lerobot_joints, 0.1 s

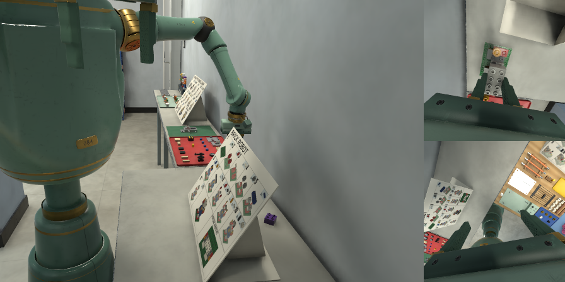R joints 126 30 -105 90 -99 114 -160, 450 -149 528, 0 0 -100, 0 -100 0, 110. L joints -51 102 1 97 103 -44 -24, 282 538 139, 0 1 -100, -74 -67 -1, 31. Torso joints 475. Base. Camera 797 -432 567, -51 79 -34, 83 55 6
{"right_j1.pos": 125.8, "right_j2.pos": 30.2, "right_j3.pos": -104.9, "right_j4.pos": 90.4, "right_j5.pos": -98.7, "right_j6.pos": 113.8, "right_j7.pos": -160.4, "right_grip.pos": 100, "left_j1.pos": -50.5, "left_j2.pos": 102.3, "left_j3.pos": 1.1, "left_j4.pos": 97.2, "left_j5.pos": 103.5, "left_j6.pos": -43.6, "left_j7.pos": -23.9, "left_grip.pos": 28, "t1.pos": 475.3, "forward.pos": 0.0, "left.pos": 0.0, "turn_left.pos": 0.0}

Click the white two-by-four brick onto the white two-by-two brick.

{"right_j1.pos": 125.9, "right_j2.pos": 30.4, "right_j3.pos": -104.8, "right_j4.pos": 90.6, "right_j5.pos": -98.7, "right_j6.pos": 113.9, "right_j7.pos": -160.4, "right_grip.pos": 100, "left_j1.pos": -46.9, "left_j2.pos": 101.0, "left_j3.pos": -1.6, "left_j4.pos": 97.9, "left_j5.pos": 103.5, "left_j6.pos": -44.6, "left_j7.pos": -23.9, "left_grip.pos": 43, "t1.pos": 474.9, "forward.pos": 0.1, "left.pos": -0.1, "turn_left.pos": 0.0}
